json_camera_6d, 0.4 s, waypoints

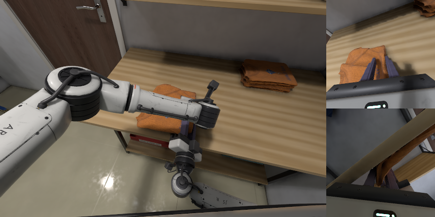R 111 33 574, 22 -76 61, -69 -56 -46, 28. L 126 -29 624, 5 -18 98, 96 28 0, 35. Base. Head -3 52. Camera 1294, 0 -62 -78
{"right": {"position": [0.111, 0.033, 0.574], "rotation": [-0.689, 0.321, 0.649, -0.691, -0.561, -0.456], "gripper": 0.028}, "left": {"position": [0.126, -0.029, 0.624], "rotation": [0.274, -0.943, -0.186, 0.960, 0.278, 0.004], "gripper": 0.035}, "base": [0.000, 0.000, 0.000], "head": [-0.052, 0.901]}

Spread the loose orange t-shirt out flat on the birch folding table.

{"right": {"position": [0.163, 0.025, 0.542], "rotation": [-0.719, 0.335, 0.610, -0.665, -0.588, -0.461], "gripper": 0.028}, "left": {"position": [0.141, -0.051, 0.583], "rotation": [0.275, -0.946, -0.169, 0.960, 0.280, -0.001], "gripper": 0.035}, "base": [0.000, 0.000, 0.000], "head": [-0.051, 0.901]}
